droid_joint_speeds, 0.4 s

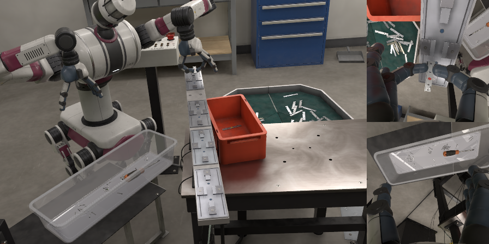R joints 170 68 82 132 121 102 155, 480 -280 448, 0 0 -100, 0 100 0, 126, tips 0 -75 145, 23 74 147, 0 74 147, -23 74 147. L joints 160 33 79 99 -72 -97 114, 657 160 452, 10 13 -99, -64 -76 -16, 6, tips 0 16 128, 23 -78 145, 0 -7 132, -23 -78 145. Torso joints 5. Camera 1711 -819 1045, -67 56 -50, 68 73 -8

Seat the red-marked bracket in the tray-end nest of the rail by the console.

[0.00, 0.00, 0.00, 0.00, 0.00, 0.00, 0.00, 0.00, 0.000, 0.000, 0.000, 0.000, 0.000, 0.000, 0.000, 0.000, 0.000, 0.000, 0.000, 0.000, 0.00, -0.02, -0.01, -0.01, -0.02, 0.02, 0.02, 1.00, 0.000, 0.003, 0.002, 0.000, -0.010, -0.005, 0.000, -0.009, 0.005, 0.000, -0.012, -0.006, 0.001]
